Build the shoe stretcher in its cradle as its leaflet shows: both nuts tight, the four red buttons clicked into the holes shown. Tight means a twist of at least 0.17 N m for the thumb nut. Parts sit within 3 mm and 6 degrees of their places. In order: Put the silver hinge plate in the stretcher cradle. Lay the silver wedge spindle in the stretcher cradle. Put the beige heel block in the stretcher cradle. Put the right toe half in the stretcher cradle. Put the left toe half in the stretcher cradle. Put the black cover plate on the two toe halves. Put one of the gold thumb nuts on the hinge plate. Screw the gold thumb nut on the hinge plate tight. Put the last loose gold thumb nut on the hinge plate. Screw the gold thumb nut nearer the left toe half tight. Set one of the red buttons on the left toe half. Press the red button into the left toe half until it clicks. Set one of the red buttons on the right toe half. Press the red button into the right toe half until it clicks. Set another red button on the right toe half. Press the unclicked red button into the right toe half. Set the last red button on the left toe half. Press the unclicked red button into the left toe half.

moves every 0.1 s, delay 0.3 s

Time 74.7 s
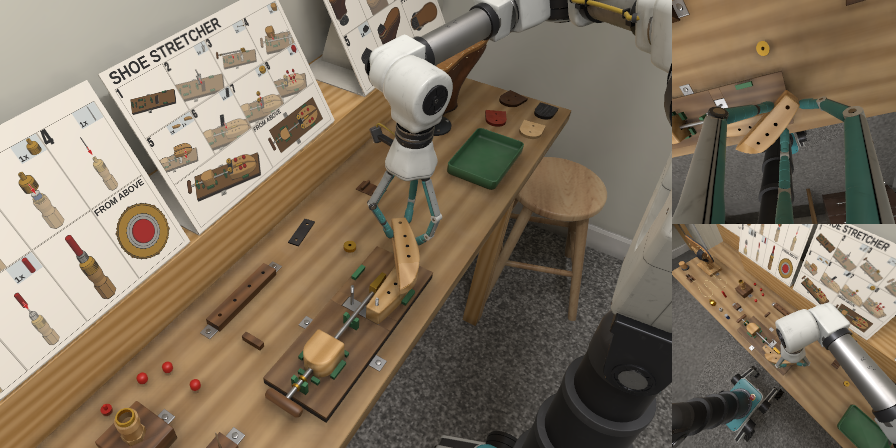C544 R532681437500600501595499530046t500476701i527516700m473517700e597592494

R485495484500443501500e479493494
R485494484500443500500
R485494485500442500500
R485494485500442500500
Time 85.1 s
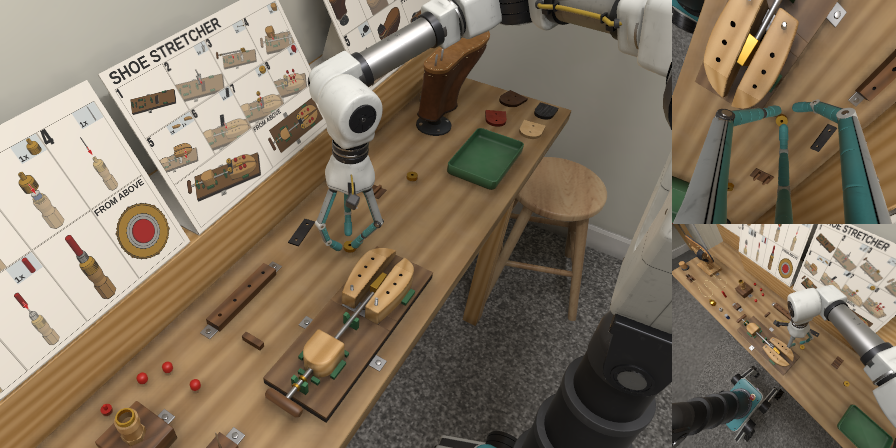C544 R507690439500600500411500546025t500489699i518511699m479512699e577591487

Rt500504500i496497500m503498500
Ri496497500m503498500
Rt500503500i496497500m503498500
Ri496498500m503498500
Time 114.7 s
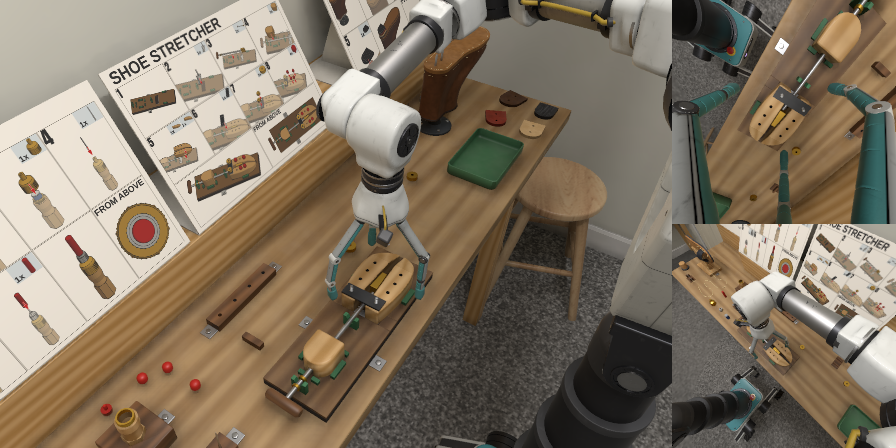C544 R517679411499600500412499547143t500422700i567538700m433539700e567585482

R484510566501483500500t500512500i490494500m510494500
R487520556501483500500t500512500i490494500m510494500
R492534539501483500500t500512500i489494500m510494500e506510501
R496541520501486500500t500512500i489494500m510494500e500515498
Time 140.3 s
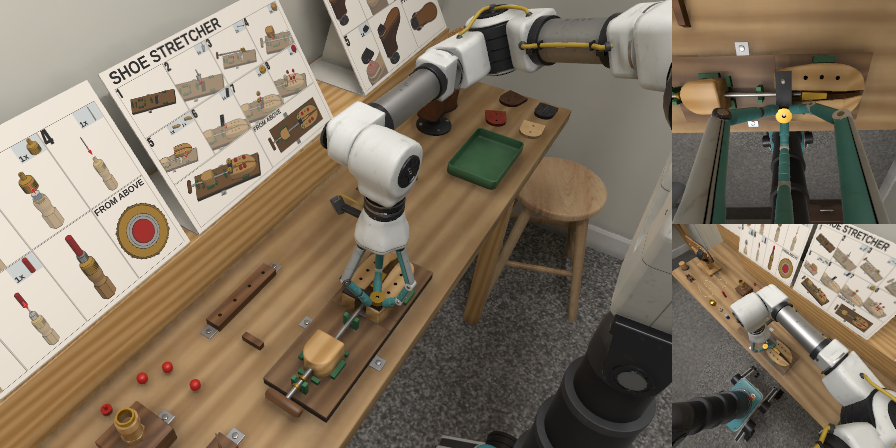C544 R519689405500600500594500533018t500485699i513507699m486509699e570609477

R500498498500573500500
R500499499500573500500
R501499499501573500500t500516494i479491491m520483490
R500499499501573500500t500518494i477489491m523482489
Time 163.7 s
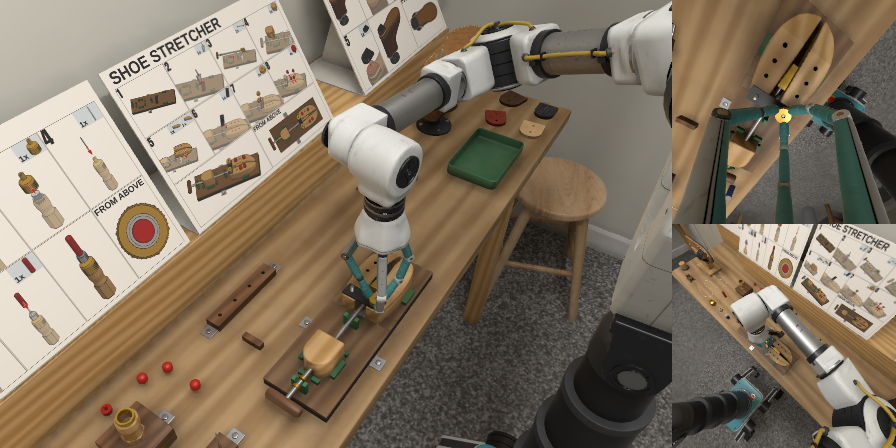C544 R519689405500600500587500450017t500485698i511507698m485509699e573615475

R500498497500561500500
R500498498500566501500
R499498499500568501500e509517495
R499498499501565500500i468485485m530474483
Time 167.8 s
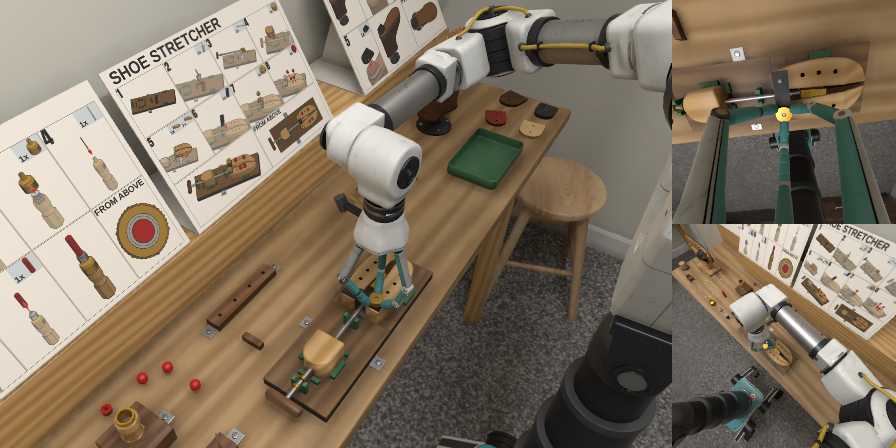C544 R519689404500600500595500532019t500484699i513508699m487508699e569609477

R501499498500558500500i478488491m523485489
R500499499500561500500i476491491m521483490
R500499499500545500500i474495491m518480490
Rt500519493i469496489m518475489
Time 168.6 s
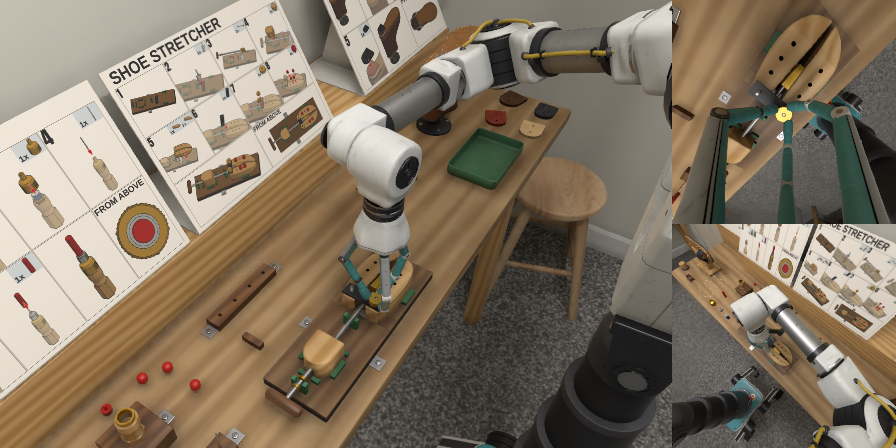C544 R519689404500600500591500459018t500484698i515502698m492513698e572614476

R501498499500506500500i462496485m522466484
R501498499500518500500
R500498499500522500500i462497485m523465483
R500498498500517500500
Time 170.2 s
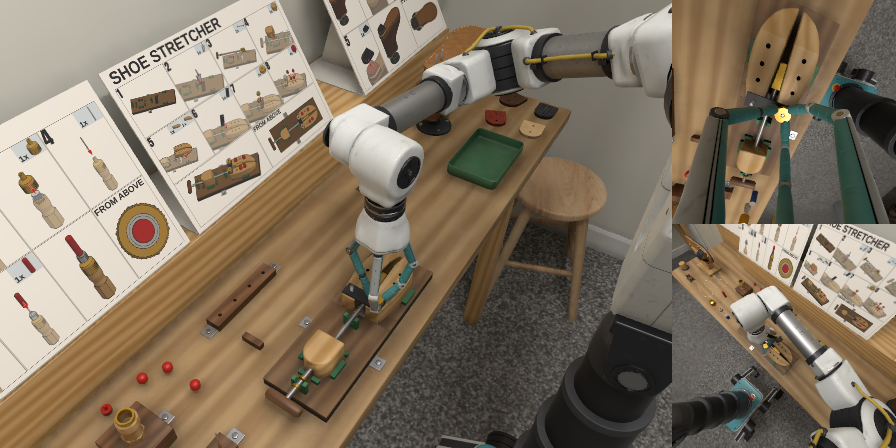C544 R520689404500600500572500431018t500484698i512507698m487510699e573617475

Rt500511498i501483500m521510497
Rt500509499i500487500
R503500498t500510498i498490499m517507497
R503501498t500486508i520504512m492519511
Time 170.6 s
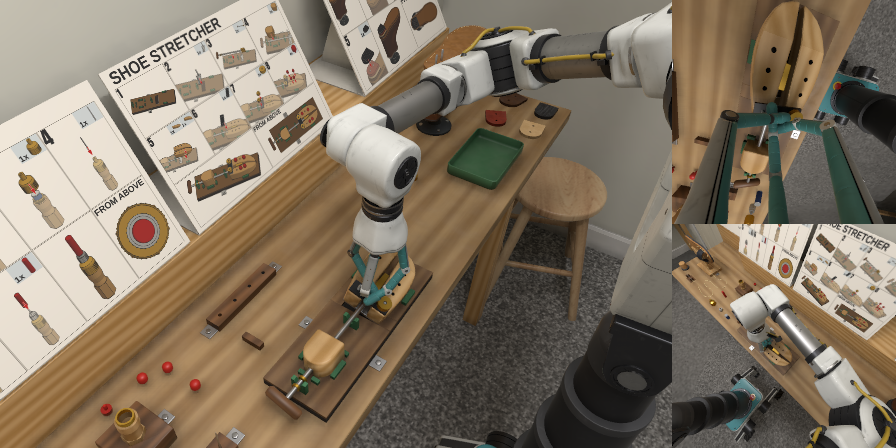C544 R519689405500600500570500429021t500506690i479497685m508478686e573617474

R501501499t500495503i509497506m503513504
R500502500t500506498i499491498m515505496
R499502501t500517492i483483487m530496485
R498501501m529496486
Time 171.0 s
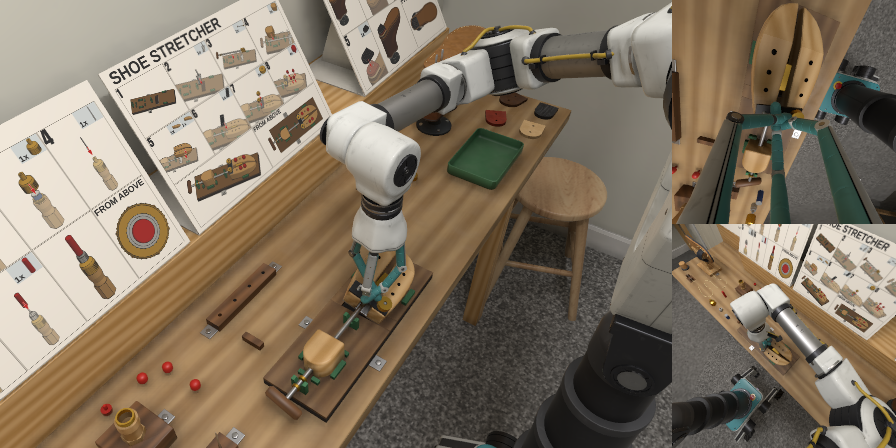C544 R518688405500600500570500428014t500505694i482498692m505484693e573617475

R499500501i491487492m523499489
R498500501t500507497m517502492
R497500501
R497499501t500508497m518502492
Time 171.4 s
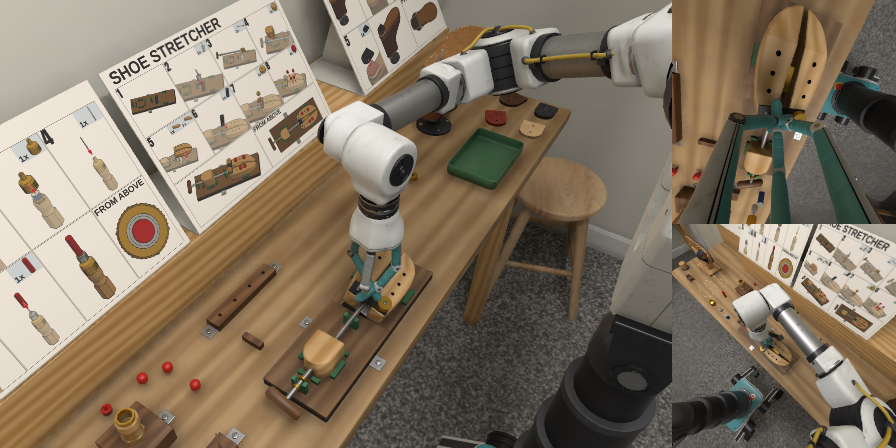C544 R517689406500600500570500429030t500512691i473492687m514480689e573617475

R497499501
hold
hold
hold
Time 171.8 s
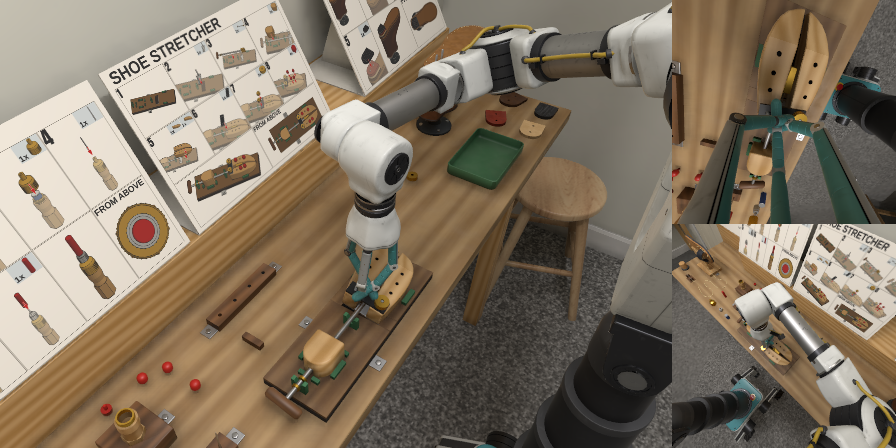C544 R516689407500600500570500429031t500512691i473493687m513480689e573617475

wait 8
R500499499
R499499500
R497499501
R497499501t500506497i498490496m516503493
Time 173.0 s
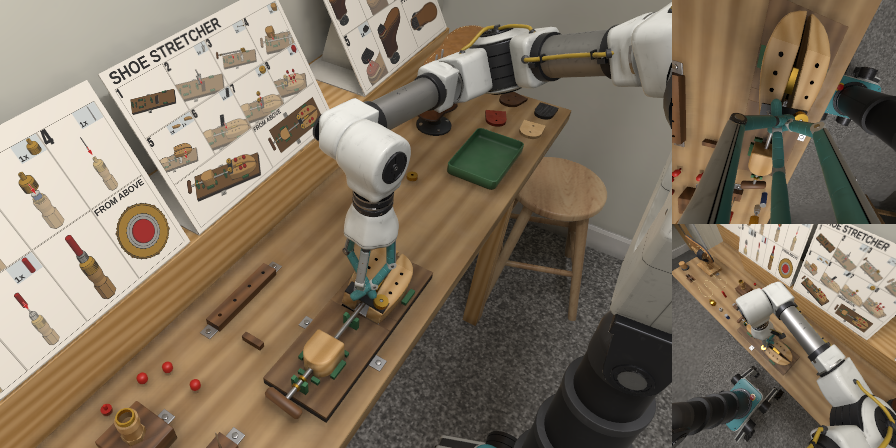C544 R515689407500600500570500429031t500513691i473493687m513480689e572616475

R497496501t500501500i504493501m511506498
R497492501t500482508i529508512m485521510
R497486501
R498482500t500484507m487520508
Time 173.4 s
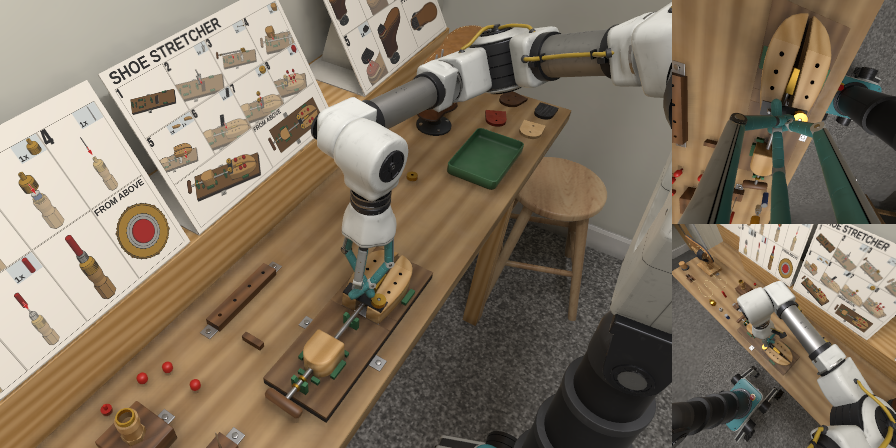C544 R515688408500600500570500429031t500513691i473493687m513480689e572616475

R499480500i520501507
R500481499t500493503i515498505m502513502
R500486499m501514502
Rt500492503i516499506m500514503
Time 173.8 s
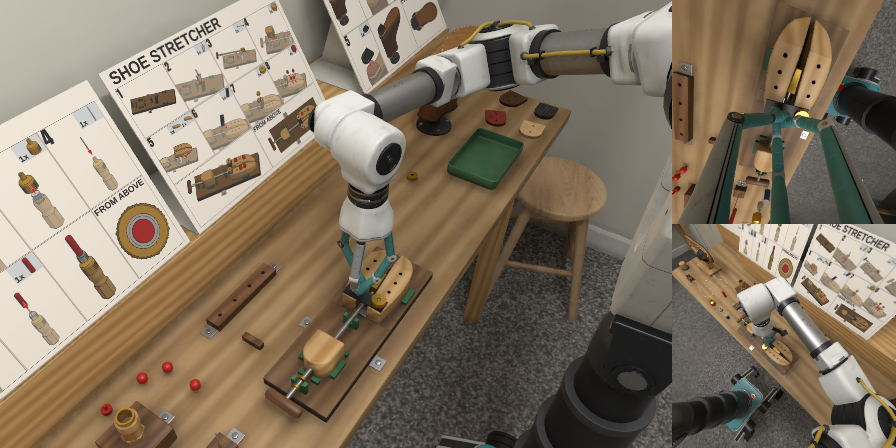C544 R514685408500600500570500429010t500504696i485501693m499486696e572615475

Rt500491503i517500506m499515503
Ri517499506
hold
Rt500492503i516499506m501514503
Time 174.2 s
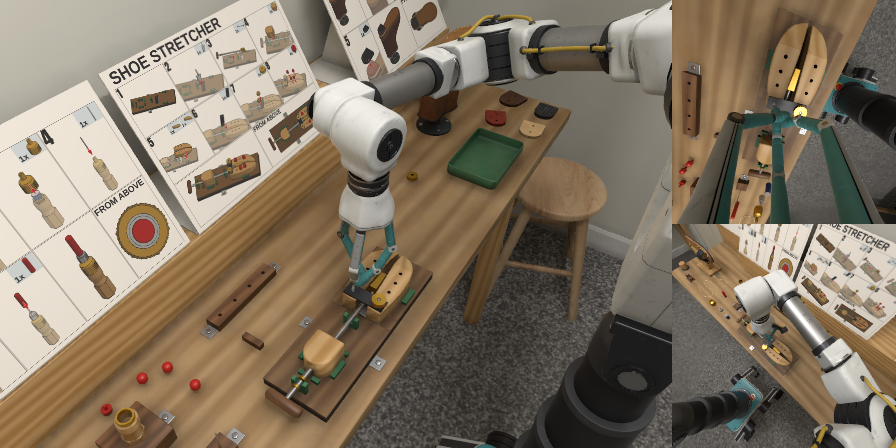C544 R513680408500600500570500429010t500505696i485502693m499487696e571613475

Rt500493502m501513502
Rt500492503i514502506m499511503
Rt500488503i518505506m496513503
Rt500479503i527510506m486518503
Rt500473503i534514506m479523503
Rt500473503i532513505m481523503
Ri516503501m491512500
hold
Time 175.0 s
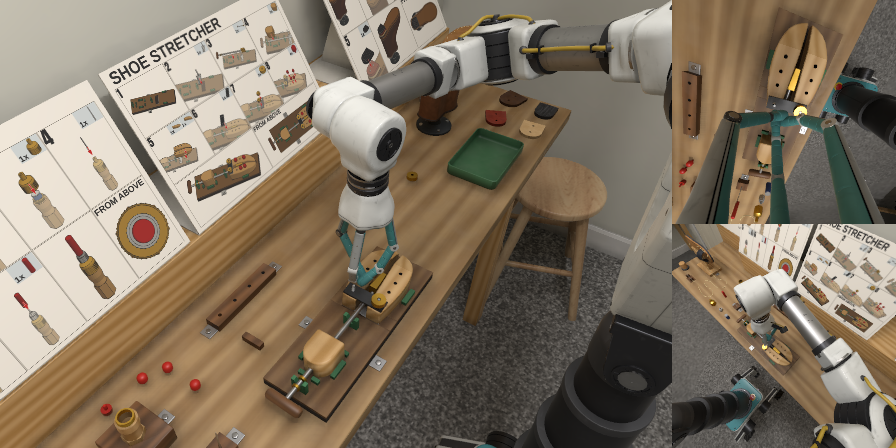C544 R513680408500600500570500429005t500494697i498507697m489494698e571613475

hold
hold
hold
R500500508500498500500t500503500i496498500m503498500
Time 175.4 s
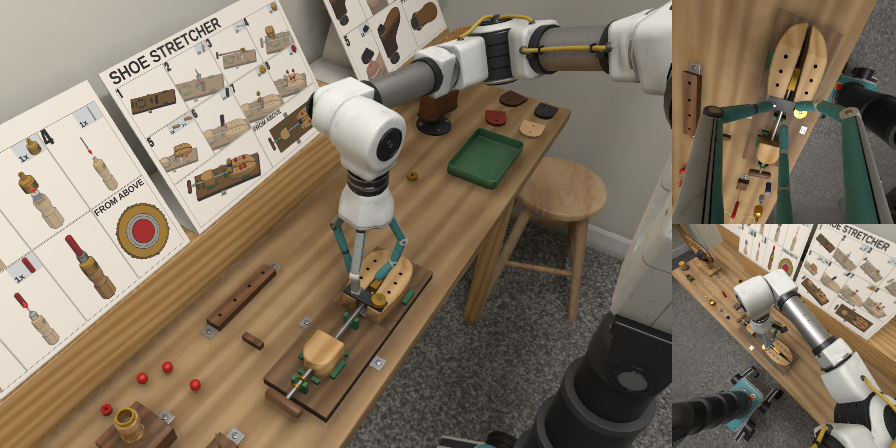C544 R513680408500600500570500429039t500474699i522514700m477512699e571613475

R500502519500496500500t500504500m504498500
R499503530500494500500i496497500
R499503536500492500500t500504500i496497500m504498500
R499503539500491500500t500504500i496497500m503498500
R500503540501491501500t500504500i496498500m503498500
R500504539501491500500t500504500i496498500m503498500
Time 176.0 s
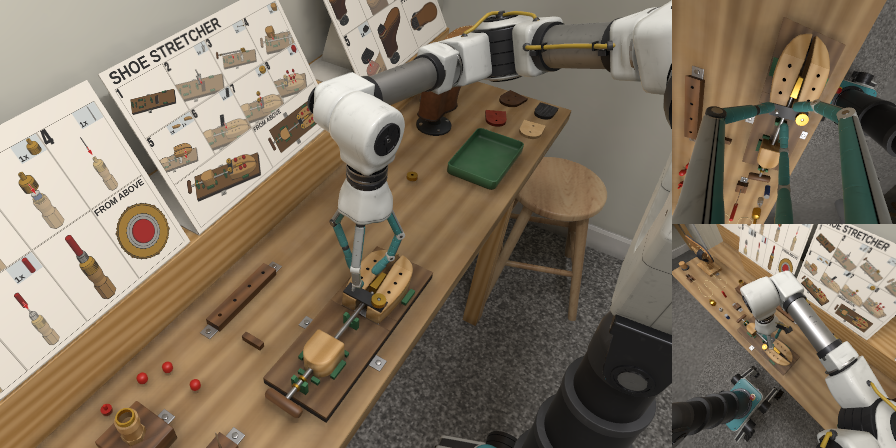C544 R513681413501600500573499431031t500478699i519511699m481511699e574612478

R500507537500491500500t500504500i496498500m503498500
R501514530500493500500t500504500i496498500m503498500
R501521521t500504500i496498500m503498500
R502526510t500504500i496498500m503498500e509504502
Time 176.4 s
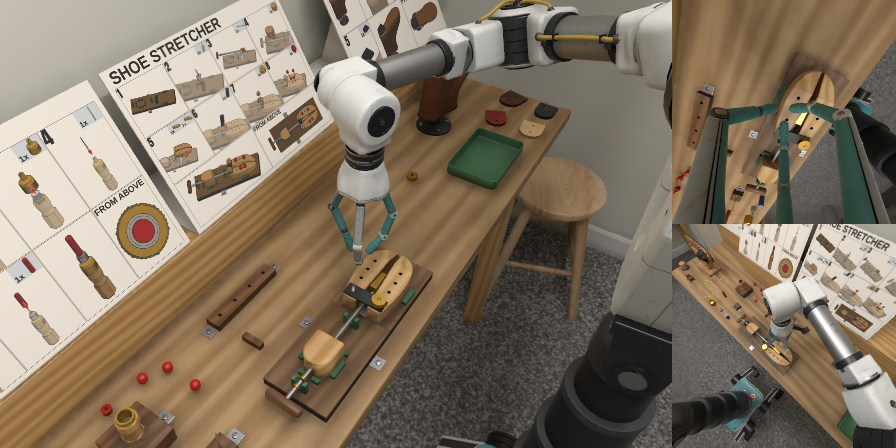C544 R513682427500600500579500439021t500483699i514508699m485509699e581609483

R502526503501499500500t500504500i496498500m503498500e505506499
R503521499t500504500i496498500m503498500
R504514497t500504500i496498500m503498500
R505508497t500504500i496497500m503498500
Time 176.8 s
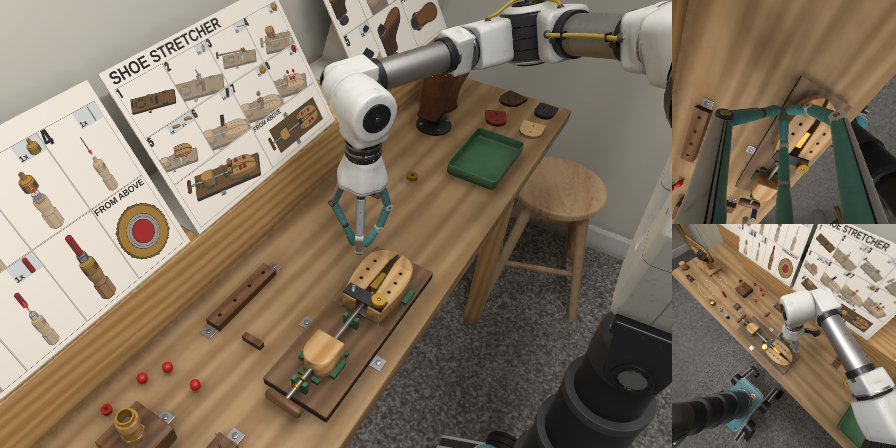C544 R513688436500600500583499444011t500488699i509505699m488507699e586609485

R505504496t500504501i497498500m503499501
R505502496t500504500m504501501
R504500496t500504500m504500501
R504500497500500500500t500505498i495497498m504501499
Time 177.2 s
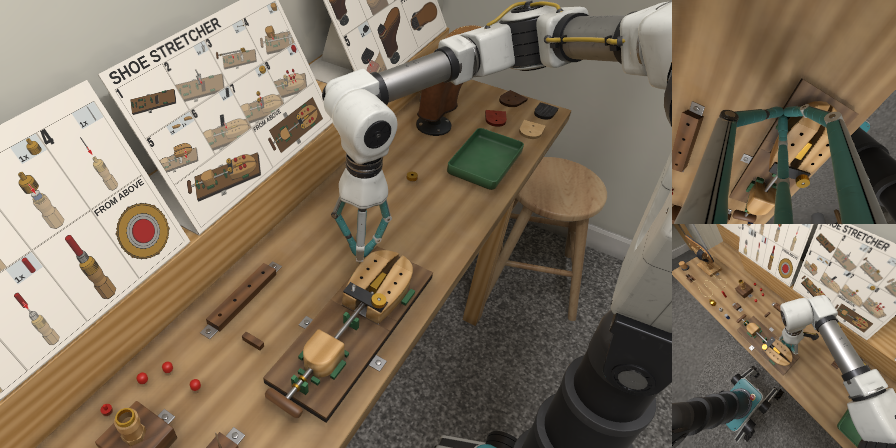C544 R514694436500600500583500445001t500493699i505503700m492502699e586611484

Rt500513495i484491493m514495494
Rt500523490i473484486m526489487
Rt500530486i466479479m535484481
Rt500529486i467479479
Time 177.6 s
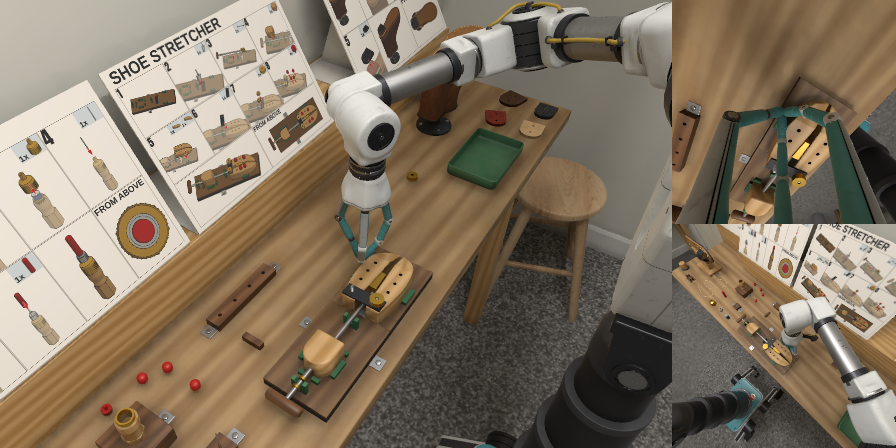C544 R515695435500600500583500445000t500493701i504503700m493500700e587611484

hold
R499498499t500521490i479482485m530489484
R496495501t500492501i512500503m498509501
R494490505t500471506i535513510m477521508
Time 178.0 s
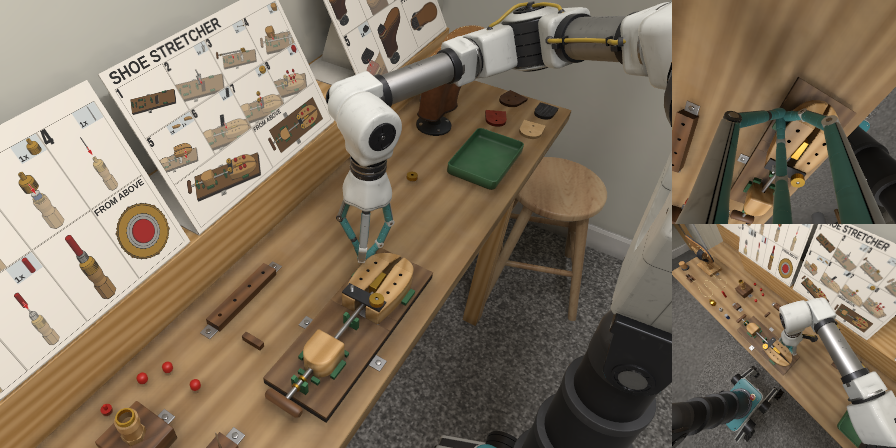C544 R515695435500600500583500445000t500497699i497504698m493498699e587611485

R494484510t500465508i542517512m469525510
R496481513i537515510
R499481513t500485503i520504504m491518504
R500485510m499507501
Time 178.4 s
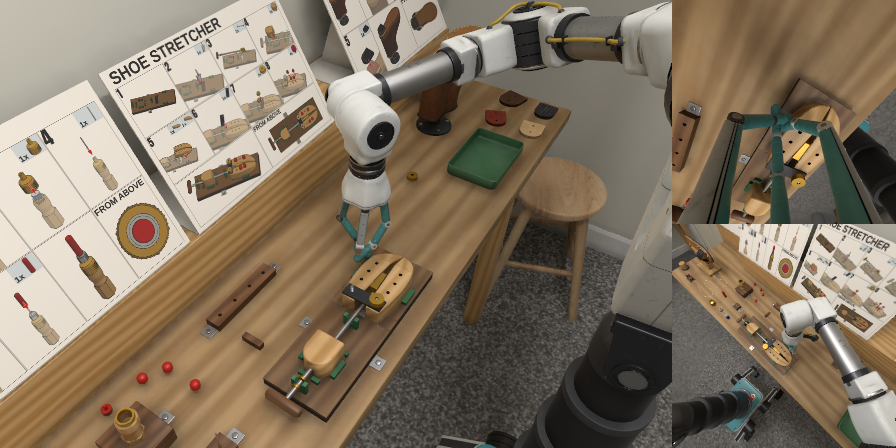C544 R515695435501600500583500445021t500510692i478499688m506483690e587610485

Rm501504500
hold
hold
hold
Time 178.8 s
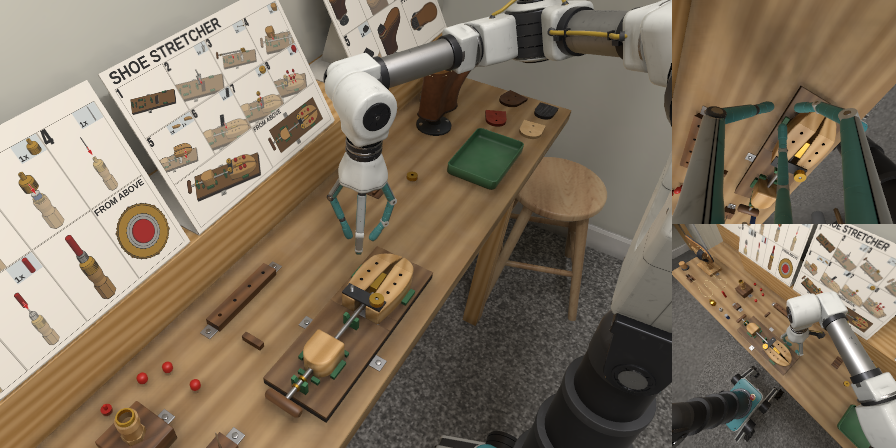C544 R513689440500600500583500445035t500476700i520513699m479511700e588607486

R503495503500496500500t500501500
R506492511500490500500
R514493527500476500500
R522498541500464500500
R528504553500454500500
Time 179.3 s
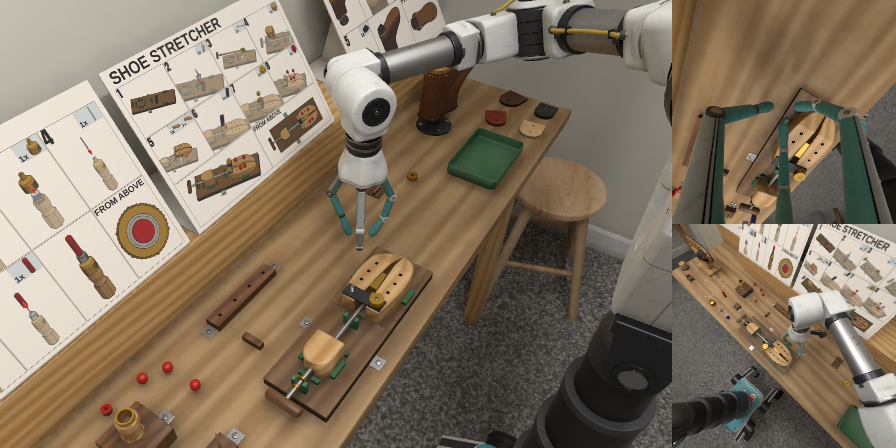C544 R513688441500600500584500446035t500476700i521512699m479512700e588607487

R530506557500450500500
R530506559500448500500
R530505559500447500500
R531505559500447500500
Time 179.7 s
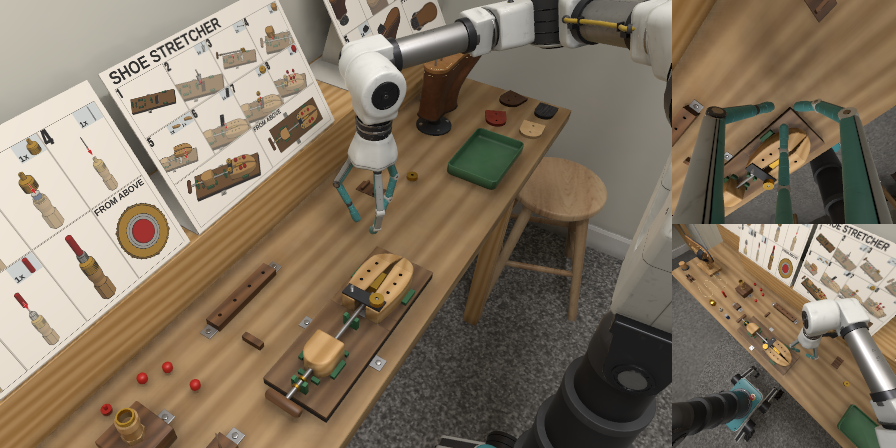C544 R519687453501600500597500477035t500477700i521512699m479512700e598602491

R531506558500446500500
R531506558500447500500
R531506558500447500500
R530506556501448500500
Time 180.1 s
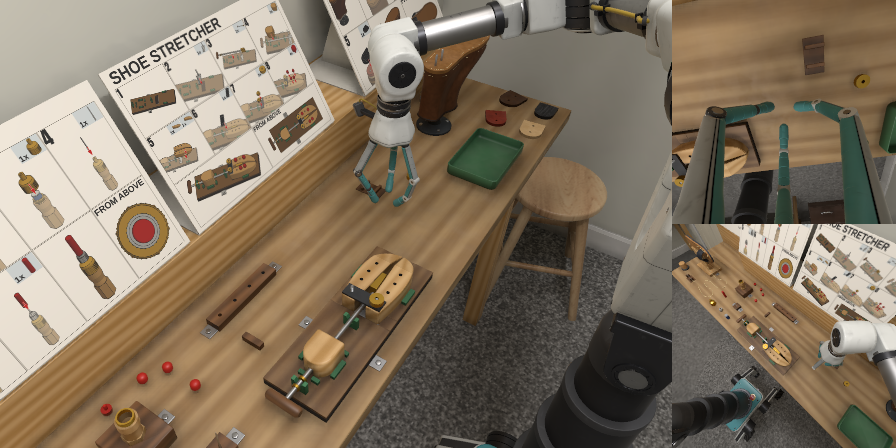C544 R528689473500600500593500536035t500477700i521512699m479512700e612597495

R528506552501451500500
R521509539501463500500
R513512525500476500500
R506510511
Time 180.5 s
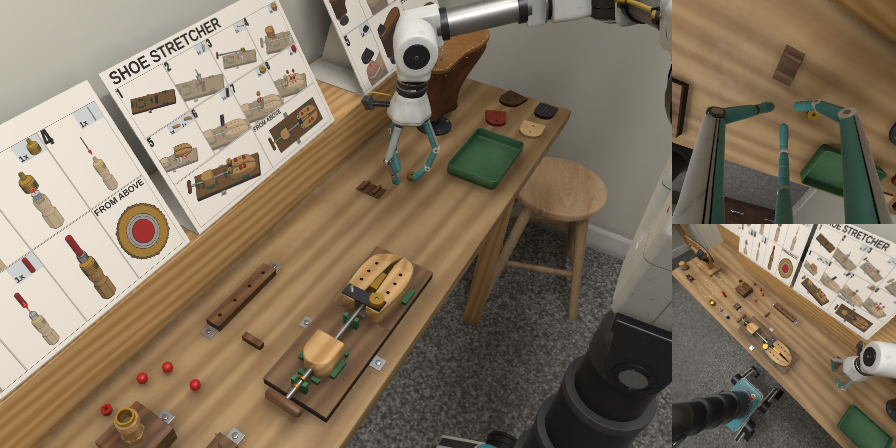C544 R537691491500600500562500579035t500477700i521512699m479512700e624593495

hold
hold
hold
R502504499
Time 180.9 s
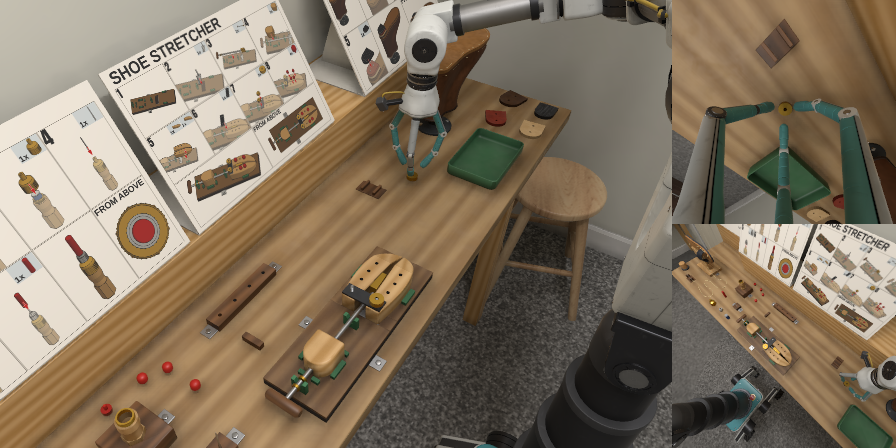C544 R544696504500600500524500597035t500477700i521512699m479512700e627593495

R502509499
R502513499
R501513499
R501512499
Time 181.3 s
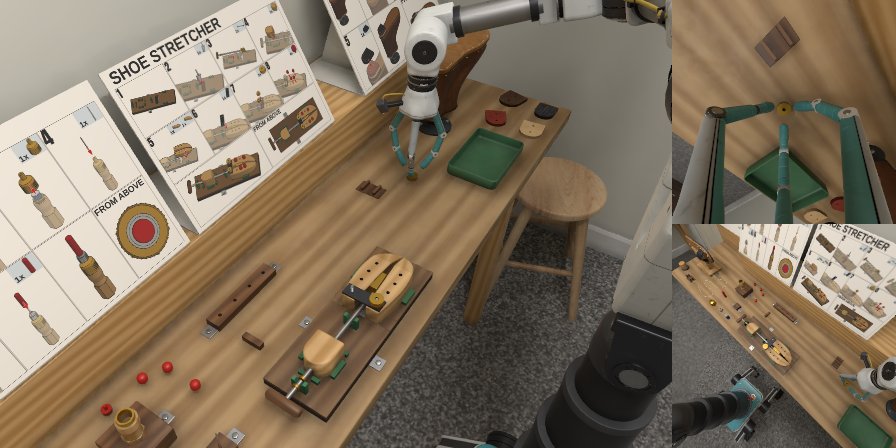C544 R544697505500600500523500597035t500477700i521512699m479512700e627593495

R501510498
R501507498e499501500
Re498498501
hold
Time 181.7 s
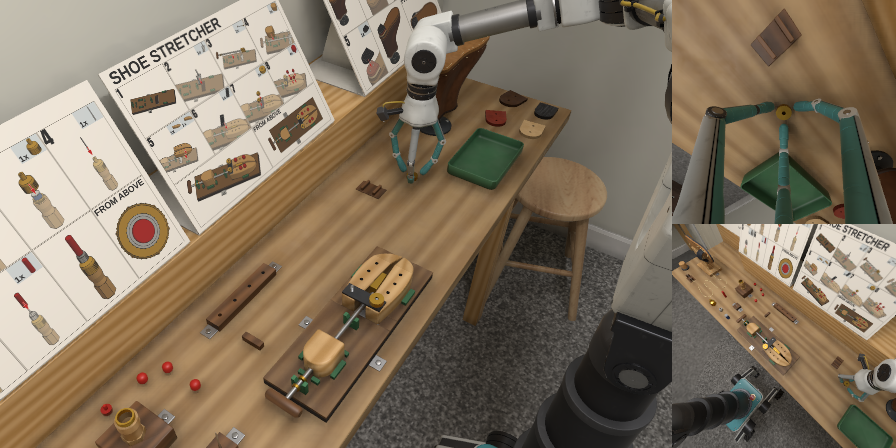C544 R544701505500600500524500597035t500477700i521512699m479512700e626595495

hold
hold
hold
Rt500505500i496498500m504498500
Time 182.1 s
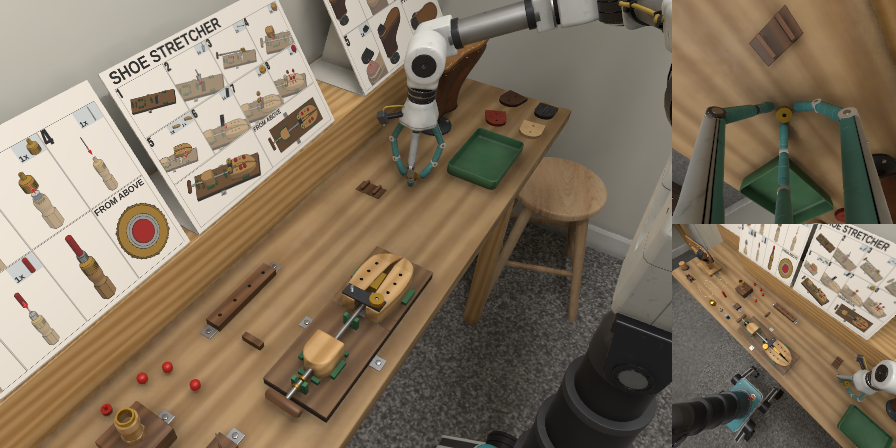C544 R544703505500600500524500597035t500477700i521512699m479512700e626595495

hold
Rt500505500i496498500m504498500
Rt500505500i496497500m504498500
Rt500505500i496498500m504498500
Rt500506500i496497500m504497500
Rt500504499i496497499m504497499
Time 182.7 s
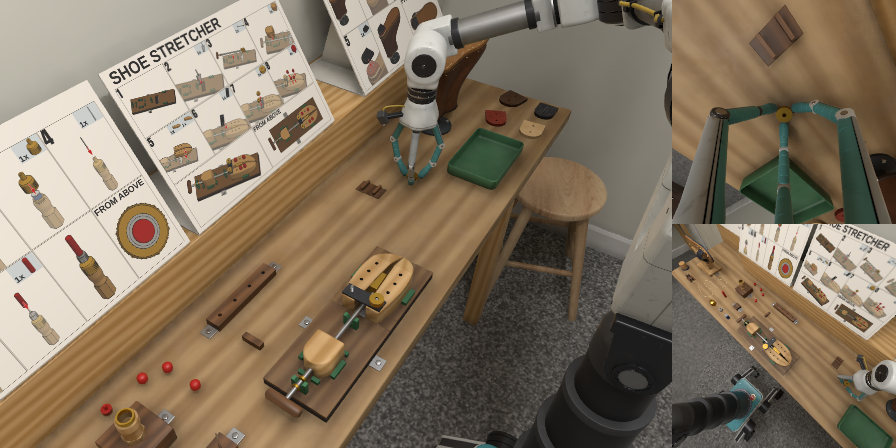C544 R544703505500600500524500597026t500482700i517510699m483510699e626595495

Rt500512495i486491494m514492494
Rt500519492i477486489m523487489
Rt500521491i474484487m526485488
Rt500514495i481488492m517490493
hold
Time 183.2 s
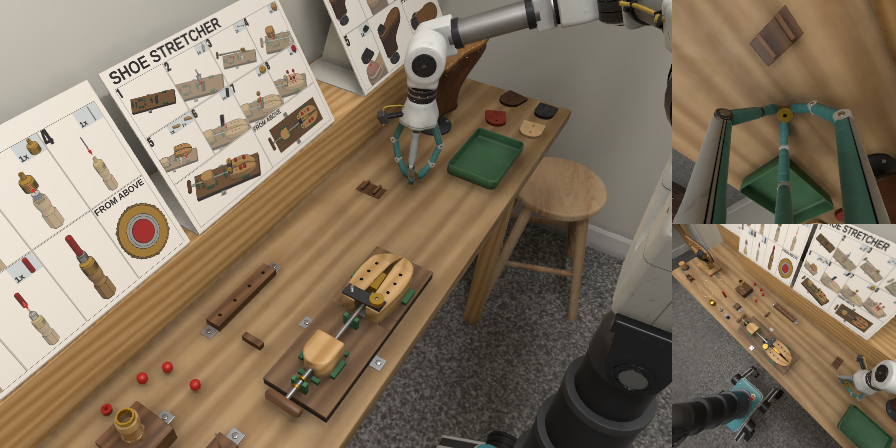C544 R544703505500600500524500597020t500485700i515509700m485509700e626595495

Rt500513496
Ri482487492
R500498499
hold
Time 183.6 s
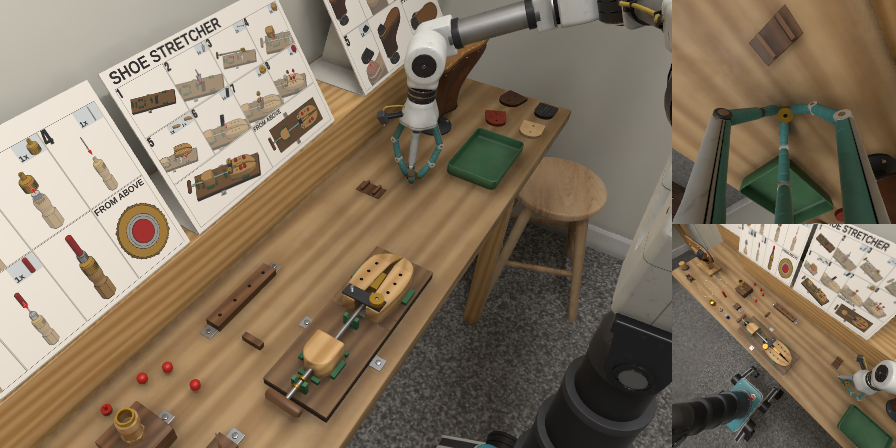C544 R544703505500600500524500597019t500486699i514510699m486508699e626595495

hold
R497490493500496500500
R494483484500490500500i482486492m517492493
R487478466500478500500
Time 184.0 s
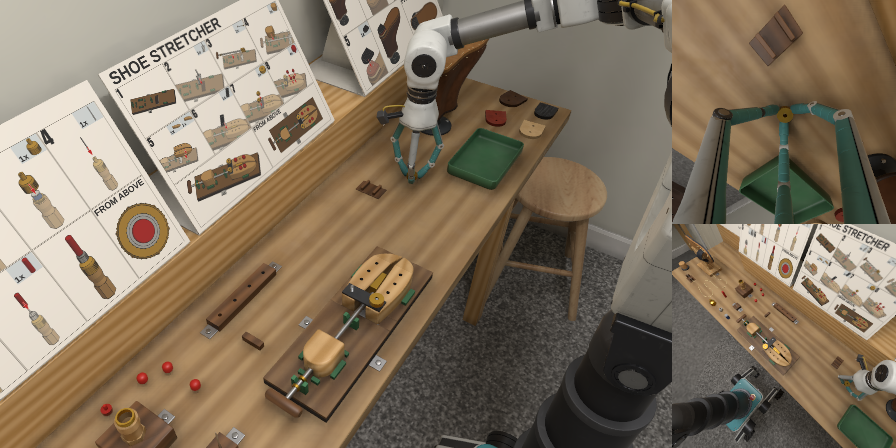C544 R544703505500600500524500597019t500486699i514509699m486508699e626595495

R480479449500466500500
R473481436500457500500
R469482431500453500500
R468483428500452500500
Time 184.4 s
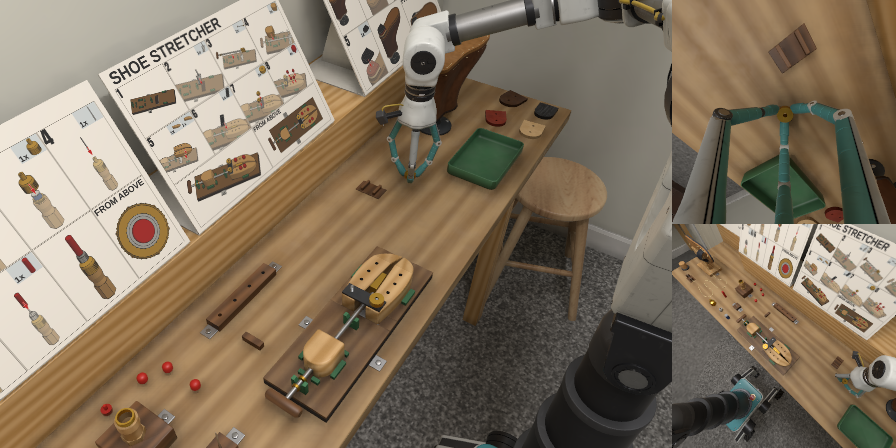C544 R542698498500600500509500600019t500485699i515509699m487508699e625594495

R469483427500451500500
R469483426500451500500
R468483426500451500500
R468484425499451499500m515491494e446503491
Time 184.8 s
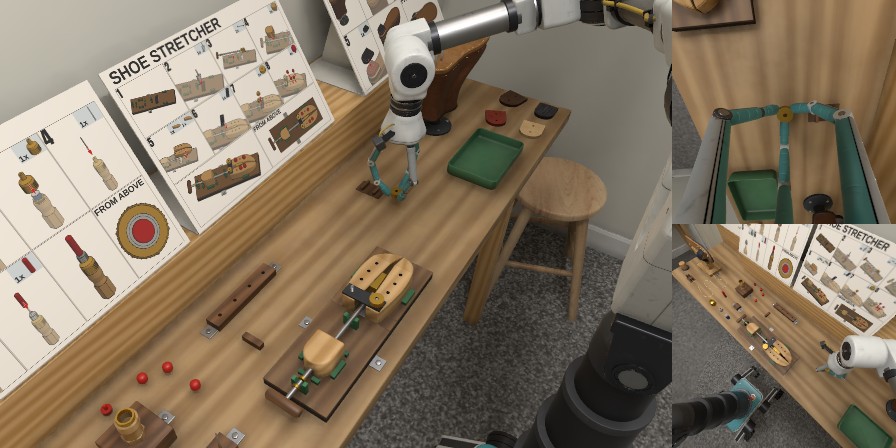C544 R532693476500600501457499590019t500485699i515509699m487508698e617595495

R469484425499451499500
R469483425500451499500
R470482426500452500500
R470483427500453500500
